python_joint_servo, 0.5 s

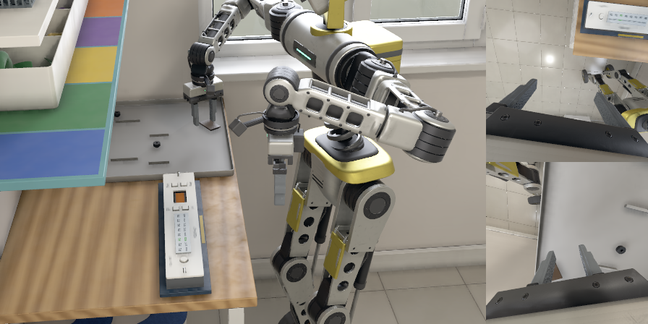R joints 83 97 -111 133 71 -69 -59, 248 -366 88, 0 0 -100, 99 14 0, 45. L joints 109 80 -88 111 -79 108 -172, 358 380 318, 0 0 -100, -42 -91 0, 110. Torso joints 477. Base. Camera 894 1469 1075, -33 -80 -51, -92 39 -1
right.servo_j([1.450, 1.701, -1.944, 2.320, 1.237, -1.205, -1.032])
right.gripper.move(0.045)
left.servo_j([1.905, 1.392, -1.543, 1.933, -1.379, 1.882, -3.006])
left.gripper.move(0.110)
torso.move(0.477)
base.move(0.000, 0.000, 0.000)

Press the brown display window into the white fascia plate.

right.servo_j([1.417, 1.941, -2.023, 2.151, 1.269, -1.051, -1.528])
right.gripper.move(0.046)
left.servo_j([1.932, 1.394, -1.579, 1.936, -1.379, 1.872, -3.007])
torso.move(0.480)
